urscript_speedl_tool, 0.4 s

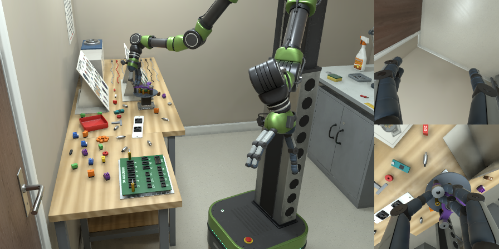R -292 702 2002, 3 100 7, 39 -8 92, 13, tips 0 -15 144, 12 20 147, -12 9 146. L 234 515 827, -15 88 -46, 87 33 35, 126, tips 0 75 145, 12 -74 147, -12 -74 147. Base. Camera 1654, 0 43 90, 100 -1 0

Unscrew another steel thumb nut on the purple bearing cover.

speedl(in_tool([0.000, 0.004, 0.000, 0.00, 0.07, -0.85]), a=5) # right
rq_move(255) # right
set_thumb([0.000, -0.001, 0.003]) # right
set_index([0.000, -0.005, -0.002]) # right
set_middle([0.000, 0.000, 0.000]) # right
speedl(in_tool([0.000, 0.000, 0.000, 0.00, 0.00, 0.00]), a=5) # left
rq_move(0) # left
set_thumb([0.000, 0.000, 0.000]) # left
set_index([0.000, 0.000, 0.000]) # left
set_middle([0.000, 0.000, 0.000]) # left
set_base([0.000, 0.000, 0.000])
